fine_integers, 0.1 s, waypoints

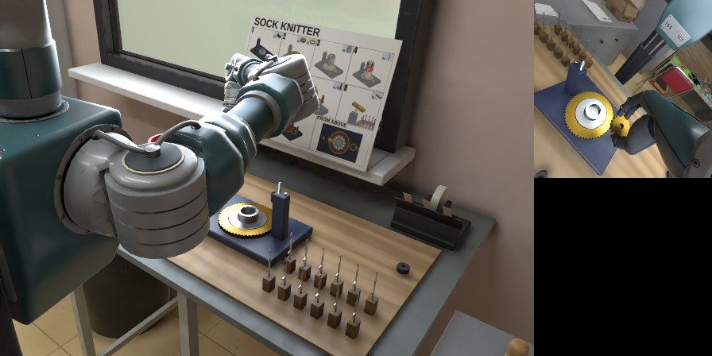R 539 27 134, 0 -1 -100, -99 -11 0, 34, tips 14 21 124, 24 68 126, 6 71 125, -10 43 56, -22 42 51. Base. Camera -275 -455 636, 79 38 -48, 45 -89 4
53934,2692,13438,23294,-20948,49,3390,1433,2077,12419,2409,6809,12562,590,7124,12481,-994,4310,5567,-2169,4170,5056,0,0,0

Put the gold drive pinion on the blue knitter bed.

53284,5710,11895,23107,-21211,-4,1974,1660,4148,11926,2219,5787,12270,581,6248,12202,-1007,4338,5549,-2105,4082,5117,-32,50,5
